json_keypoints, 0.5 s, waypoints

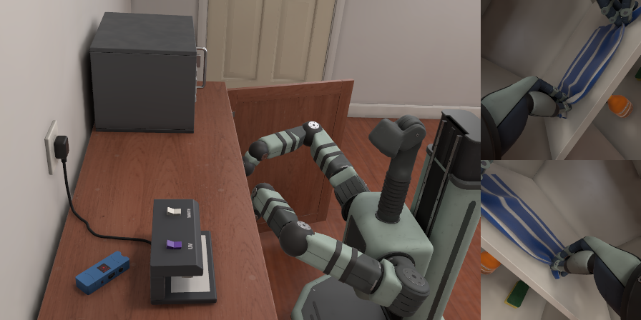R 543 -359 457, 23 2 -97, 97 -1 23, 0, tips 13 37 105, 17 46 106, 2 41 106, -11 38 102. L 541 -172 454, 22 -5 -97, -95 20 -22, 0, tips 13 -35 105, 19 -46 106, 3 -44 105, -10 -38 102. Camera 657 1103 1512, -13 -85 -51, -99 11 8
{"right": {"points": [515.7, -362.0, 573.7, 533.2, -359.0, 454.6, 552.7, -359.2, 459.1], "thumb": [13.3, 36.7, 105.4], "index": [17.3, 46.3, 105.6], "middle": [2.4, 40.6, 106.1], "ring": [-10.6, 38.3, 102.1]}, "left": {"points": [515.0, -166.6, 571.2, 531.6, -170.4, 452.0, 550.6, -174.4, 456.4], "thumb": [13.2, -35.2, 104.9], "index": [18.8, -45.8, 106.4], "middle": [3.4, -43.9, 105.2], "ring": [-10.3, -38.0, 102.2]}}

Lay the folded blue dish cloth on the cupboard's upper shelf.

{"right": {"points": [515.8, -362.1, 573.8, 521.0, -358.9, 451.8, 565.2, -359.5, 462.1], "thumb": [13.1, 18.9, 104.3], "index": [17.5, 60.6, 105.3], "middle": [3.2, 60.6, 106.0], "ring": [-11.6, 58.5, 102.6]}, "left": {"points": [514.9, -166.5, 571.4, 519.4, -167.7, 449.4, 562.8, -177.0, 459.5], "thumb": [12.9, -17.8, 104.7], "index": [17.3, -61.5, 106.4], "middle": [3.3, -57.9, 104.9], "ring": [-11.2, -58.1, 103.1]}}
